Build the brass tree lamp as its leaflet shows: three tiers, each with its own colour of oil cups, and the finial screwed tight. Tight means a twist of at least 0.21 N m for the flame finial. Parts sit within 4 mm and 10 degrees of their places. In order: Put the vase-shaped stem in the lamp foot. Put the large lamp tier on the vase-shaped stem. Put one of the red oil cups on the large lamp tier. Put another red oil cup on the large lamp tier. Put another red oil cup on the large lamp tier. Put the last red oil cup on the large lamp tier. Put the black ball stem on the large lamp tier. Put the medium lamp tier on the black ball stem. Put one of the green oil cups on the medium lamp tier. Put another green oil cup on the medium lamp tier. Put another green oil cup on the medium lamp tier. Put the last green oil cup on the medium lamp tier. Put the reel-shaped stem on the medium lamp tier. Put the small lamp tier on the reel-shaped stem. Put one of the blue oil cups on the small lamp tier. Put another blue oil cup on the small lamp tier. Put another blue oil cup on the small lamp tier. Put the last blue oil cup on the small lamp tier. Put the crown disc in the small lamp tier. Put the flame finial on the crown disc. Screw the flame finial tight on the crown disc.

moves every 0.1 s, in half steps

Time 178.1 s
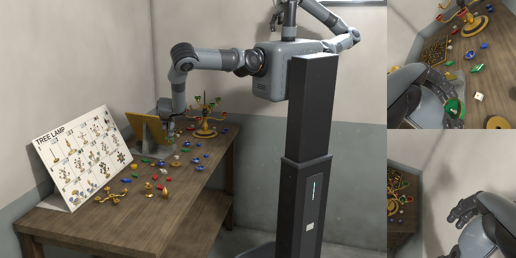C520 R617538772499600500437499577058t517510623i527584624m506584624r487540566e701548735 L467659680500600500507500400032t517477623i526430624m506428624r487458557e488548596

L532460577502506501500
L530454594502508501500
L523456600500508500500
L517460603500508500500
L511462602500508500500
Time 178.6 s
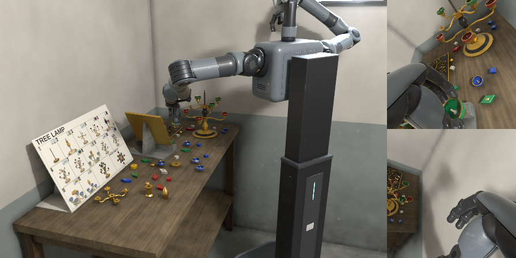C520 R617538772499600500437499577058t517510623i527584624m506584624r487540566e701548735 L474648706500600500499500400032t517477623i526430624m506428624r487458557e486564599

L507464605500508500500
L505466604502508501500
L507466605502508501500
L509468606502508501500
L511468607502508501500
